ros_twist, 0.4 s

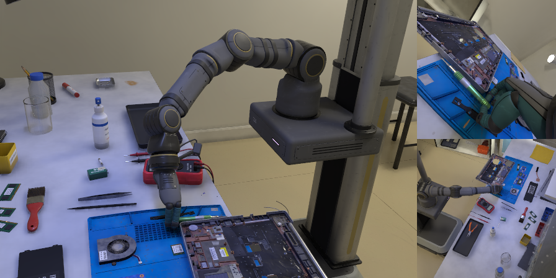R 533 370 1, 0 0 -100, 13 99 0, 2, tips 14 29 90, 15 50 91, 5 37 63. Camera 685 1062 552, -28 -85 -44, -96 29 4

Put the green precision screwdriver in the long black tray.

twist: {linear: {x: 0.000, y: 0.000, z: 0.000}, angular: {x: 0.00, y: 0.00, z: 0.00}}
gripper: {position: 0.001}
thumb: {thumb_x: 0.002, thumb_y: 0.022, thumb_z: -0.012}
index: {index_x: 0.004, index_y: -0.021, index_z: -0.012}
middle: {middle_x: 0.000, middle_y: 0.000, middle_z: -0.010}
